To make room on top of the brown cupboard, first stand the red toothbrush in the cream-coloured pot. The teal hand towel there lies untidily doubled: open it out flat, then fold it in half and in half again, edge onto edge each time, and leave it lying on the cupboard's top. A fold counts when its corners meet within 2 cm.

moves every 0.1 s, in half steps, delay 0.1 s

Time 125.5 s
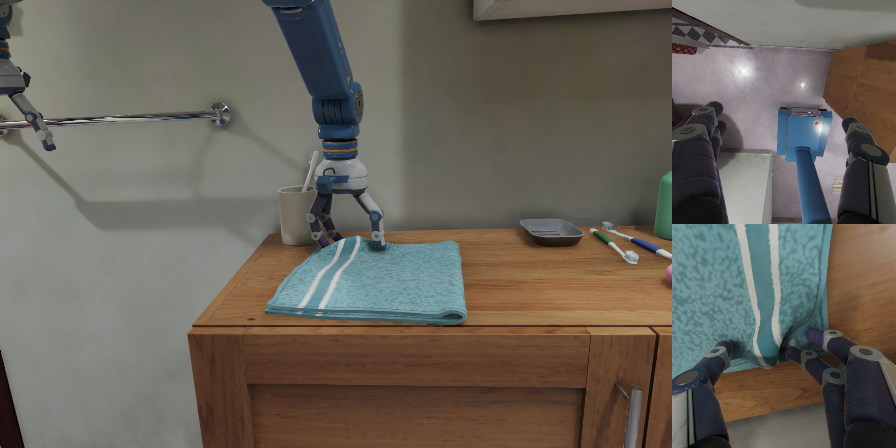C514 R498555451499600506406497535070t500433645i512531646m488509647e477448381 L348507468500600500599500489126t500575645i512426647m488426647e340420386

R527500482500500500500
R527500482
R519502485
R507504490
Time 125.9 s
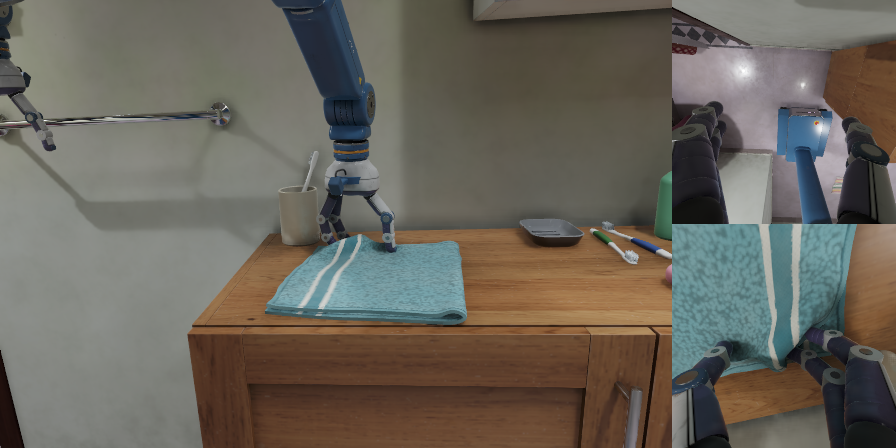C514 R502556449499600506406497535070t500433645i512531646m488509647e480448380 L348507468500600500599500489126t500575645i512426647m488426647e340420386

R502504492
R499504493
hold
hold
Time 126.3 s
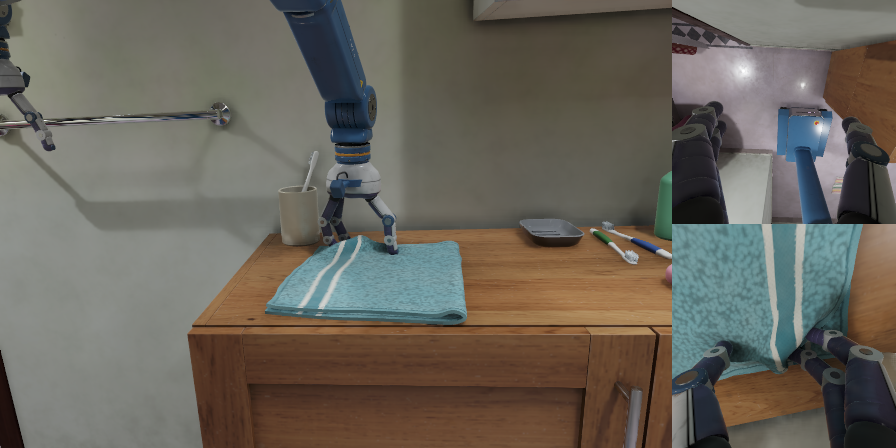C514 R502557449499600505406497535070t500432645i512531646m488508647e480449380 L348507467500600500599500489126t500575645i512426647m488426647e340420386

hold
Ri500512500m500510499
hold
Rm500511499
Rm500514501
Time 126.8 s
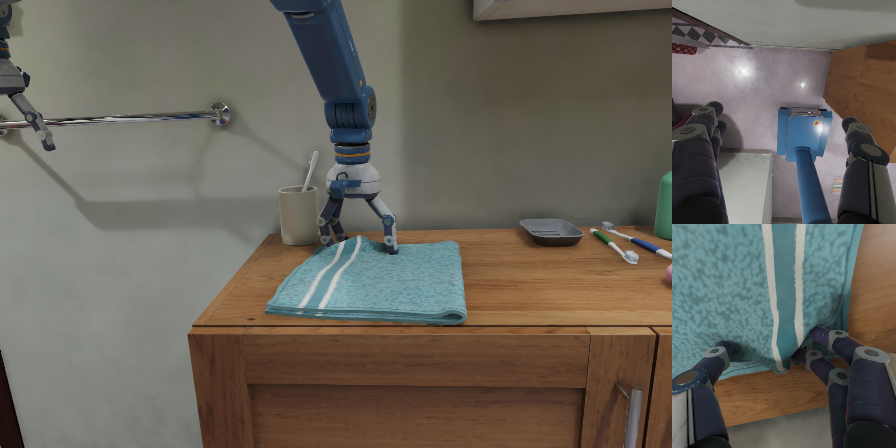C514 R502557449499600505406497535077t500432645i512538646m488515646e480449380 L348507467500600500599500489126t500575645i512426647m488426647e340420386

Rm500515501
hold
hold
hold
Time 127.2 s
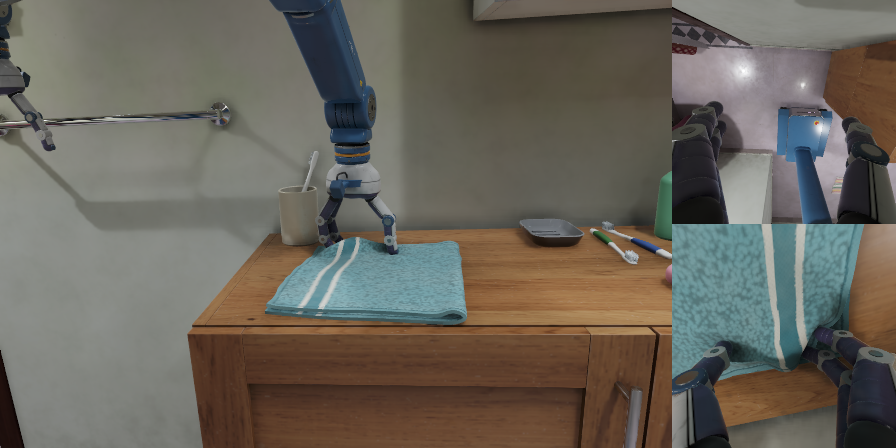C514 R502557449499600505406498535085t500432645i512541646m488528646e480450380 L348507467500600500599500489126t500575645i512426647m488426647e340420386

hold
hold
R502502492495500502500
R499504488490500502500
R497504488490500502500
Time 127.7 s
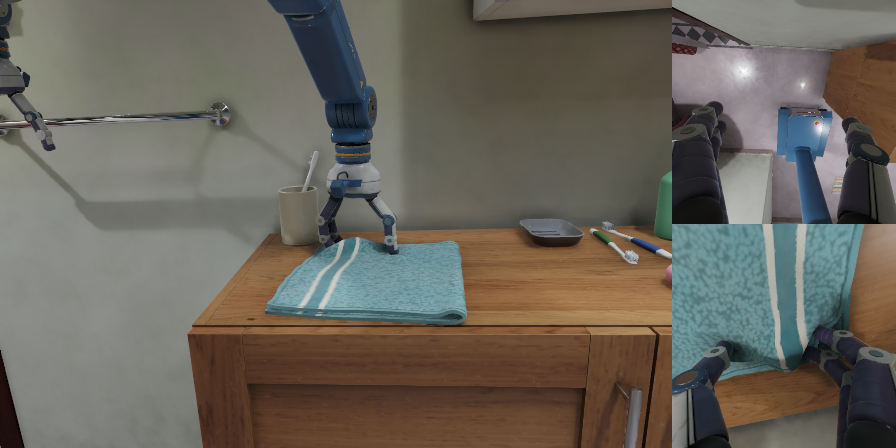C514 R503557450499600503406498535086t500433645i512542646m488530646e480450380 L348507467500600500599500489126t500575645i512426647m488426647e340420386

hold
hold
hold
Ri500511500m500511500
Ri500514500m500522500
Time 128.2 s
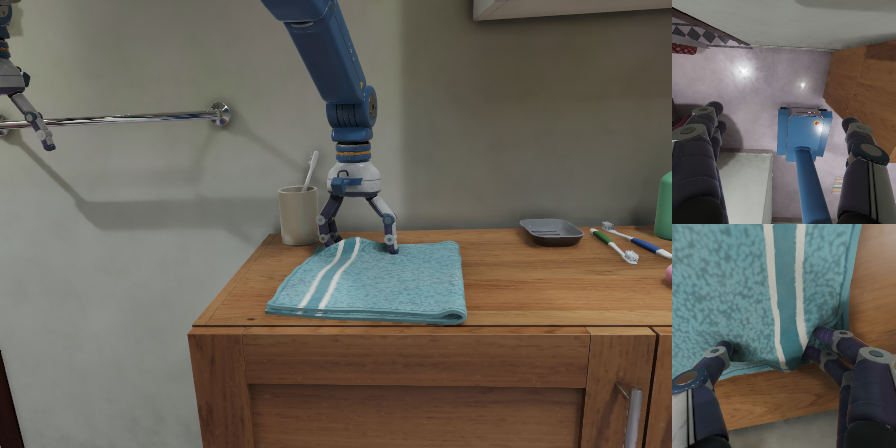C514 R503557450499600501406498534086t500433645i512542646m488530646e479453381 L348507467500600500599500489126t500575645i512426647m488426647e340420386

Ri500513500m500522500
Ri500510500m500517500
Ri500508500m500512500
Ri500508500m500509500
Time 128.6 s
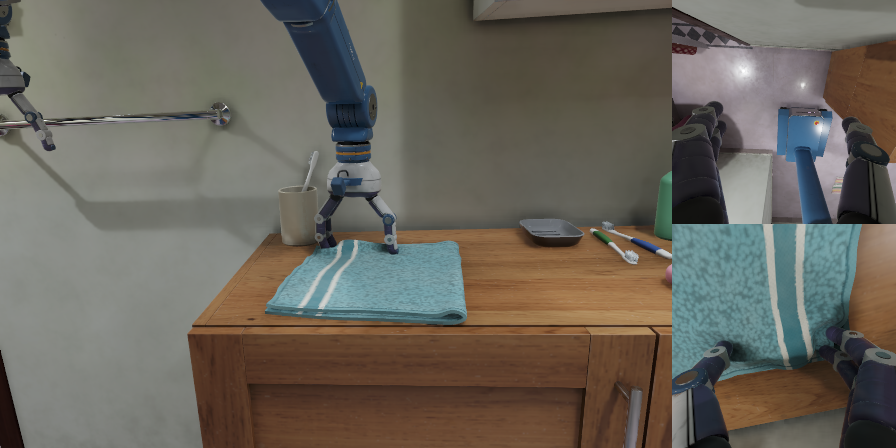C514 R503557450499600501406498534102t500433645i512554647m488549647e479453381 L348507467500600500599500489126t500575645i512426647m488426647e340420386

Ri500507500m500508500
Rt500501500i500507500m500508500
Rt500502500i500507500m500507500
Ri500507499m500507500
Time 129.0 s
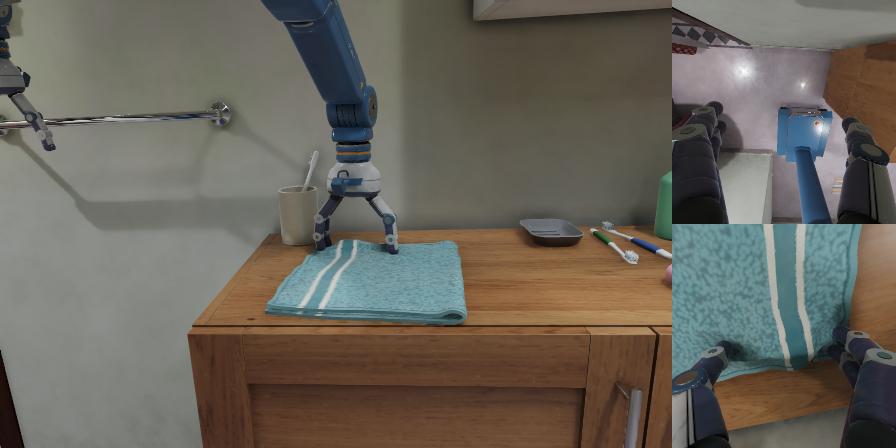C514 R503557450499600501406498534110t500433645i512562647m488559647e479453381 L348507467500600500599500489126t500575645i512426647m488426647e340420386

Ri500505500m500506500
Rm500506500
Rm500506500
R497502483
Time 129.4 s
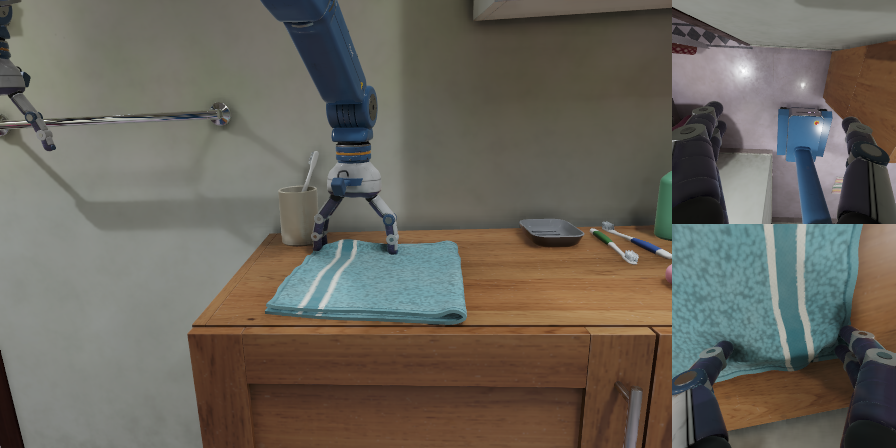C514 R503557450499600501406498534117t500433645i512569647m488567647e479453381 L348507467500600500599500489126t500575645i512426647m488426647e340420386

R497494483
R496484485
R489474486498508499500
R484470483499512497500
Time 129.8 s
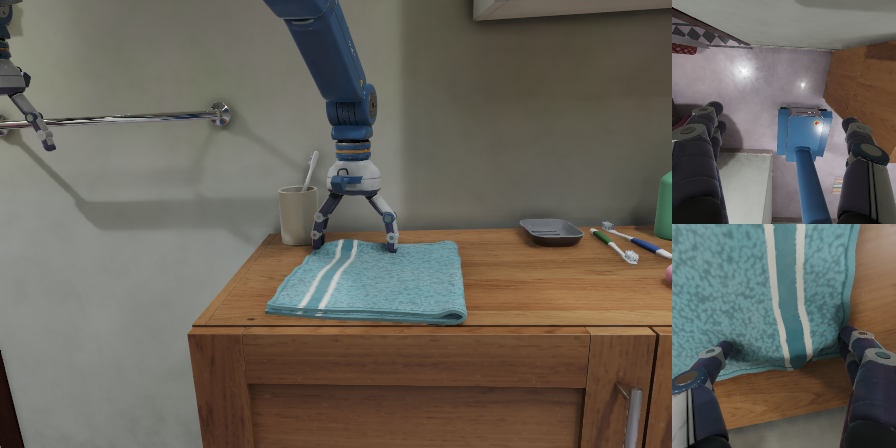C514 R503555450498600501406498534119t500434645i512569647m488571647e479451381 L348507468500600500599500489126t500575645i512426647m488426647e340420386

R486478482
R494490486
hold
R502498492500502500500
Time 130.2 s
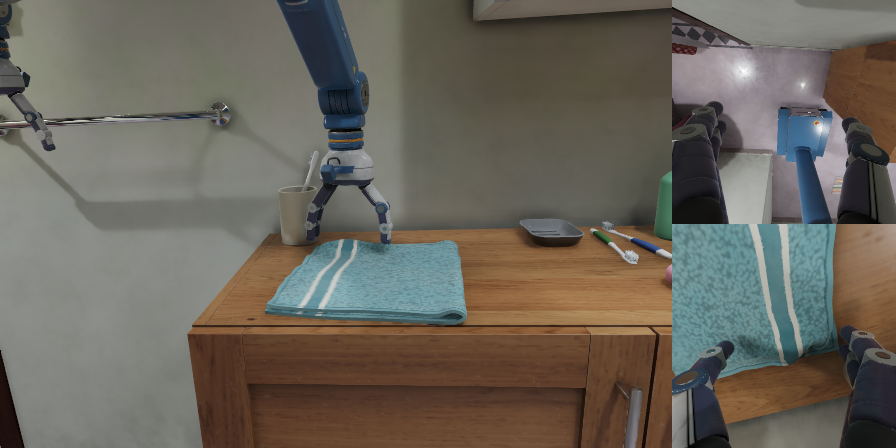C514 R500551448499600501408499539118t500435645i512569647m488571647e478446380 L348507467500600500599500489126t500575645i512426647m488426647e340420386

hold
R502496492
R500496491i500504500m500497500
Ri500511496m500491501
